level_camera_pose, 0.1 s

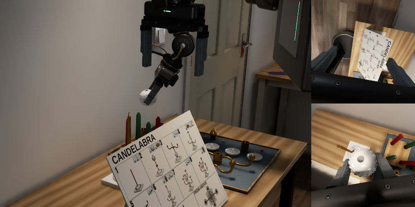R -12 433 1405, -52 85 0, 0 1 100, 54. L 38 199 871, 0 100 0, -83 0 55, 110. Camera 1507, 1 31 95, 100 -3 0
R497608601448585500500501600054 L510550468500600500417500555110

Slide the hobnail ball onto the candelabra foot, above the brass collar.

R487606596437576484476501597044
